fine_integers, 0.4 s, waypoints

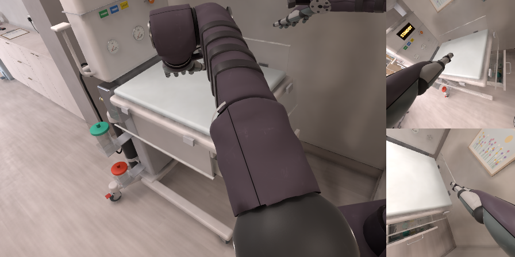R 553 -20 1252, 0 0 -100, 100 0 0, 32, tips 61 118 83, 27 160 110, 4 171 117, -18 161 111, -41 136 96. L 354 339 1251, 0 0 -100, -100 0 0, 32, tips 67 -115 84, 26 -156 115, 4 -169 118, -17 -157 115, -40 -133 100. Camera -196 342 1628, 76 1 -65, -10 -99 -13
55288,-1982,125233,-22214,-22213,27,3178,6092,11849,8296,2699,15966,11002,370,17087,11657,-1812,16081,11106,-4123,13593,9590,35367,33853,125092,22207,-22196,-3,3236,6742,-11496,8422,2634,-15578,11469,376,-16887,11815,-1739,-15690,11484,-4005,-13311,10032

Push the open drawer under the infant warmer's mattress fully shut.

55225,-4050,123028,-21958,-22354,120,3206,6096,11886,8305,2687,15905,11062,373,17083,11664,-1799,16103,11087,-4114,13596,9582,36380,35870,123694,21947,-22446,-1,3087,6124,-11819,8284,2733,-15978,10978,381,-17032,11669,-1799,-16103,11087,-4116,-13637,9602
